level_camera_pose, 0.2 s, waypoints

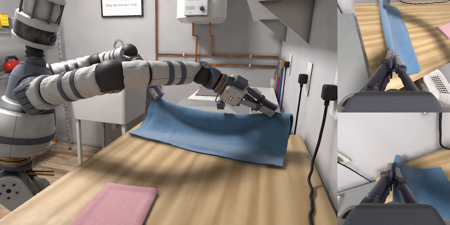R 301 202 767, 87 46 -16, -37 42 -83, 4. L -44 199 972, 51 65 -57, -65 -15 -75, 4. Camera 322, 0 26 96, 100 -1 0
R575550442587546484463542417004 L489550493551565443435485425004

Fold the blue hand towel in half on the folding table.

R579561449591541489468552421001 L493559500555566448439488421000
